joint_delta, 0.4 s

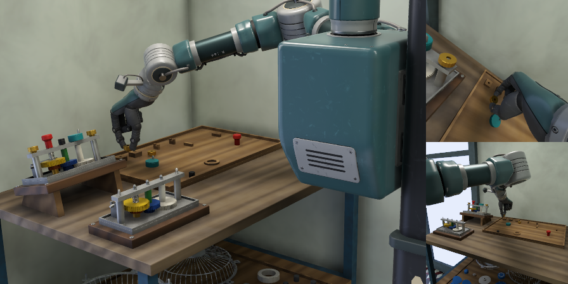R joints 99 33 -114 76 -109 49 -123, 713 -137 69, 1 0 -100, 100 -1 1, 7, tips 16 30 124, 16 62 125, 7 44 65, -10 41 59, -22 41 53. Torso joints 627. Camera -471 956 518, 62 -74 -27, -77 -64 -3

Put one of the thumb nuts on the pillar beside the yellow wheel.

R564548492655478557571493t500507498i501493498m500501500r500501499l500500500 T503
